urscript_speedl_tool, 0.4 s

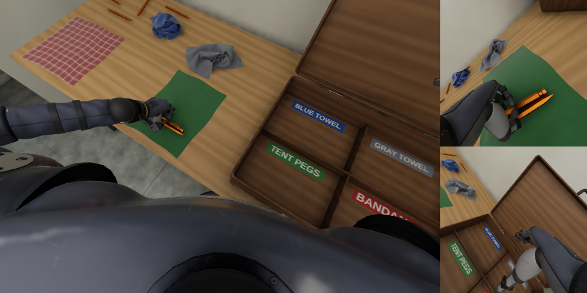R 375 244 158, 0 100 0, 17 0 98, 96, tips 15 -12 123, 21 106 124, 4 106 125, -13 107 122, -28 104 102. L -209 627 356, 0 100 0, -54 0 -84, 2, tips 18 -34 106, 19 -57 108, 7 -45 64, -10 -41 58, -21 -41 53. Base. Head 10 69. Camera 641, 0 93 36, 100 0 0

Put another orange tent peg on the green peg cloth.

speedl(in_tool([0.000, 0.000, 0.000, 0.00, 0.00, 0.00]), a=5) # right
rq_move(0) # right
set_thumb([0.000, 0.000, 0.000]) # right
set_index([0.000, 0.000, 0.000]) # right
set_middle([0.000, 0.000, 0.000]) # right
set_ring([0.000, 0.000, 0.000]) # right
set_little([0.000, 0.000, 0.000]) # right
speedl(in_tool([0.004, 0.000, 0.006, 0.00, 0.00, -0.11]), a=5) # left
rq_move(255) # left
set_thumb([0.000, 0.000, 0.000]) # left
set_index([0.000, 0.000, 0.000]) # left
set_middle([0.000, 0.000, 0.000]) # left
set_ring([0.000, 0.000, 0.000]) # left
set_little([0.000, 0.000, 0.000]) # left
set_base([0.000, 0.000, 0.000])
set_head([0.00, 0.00])
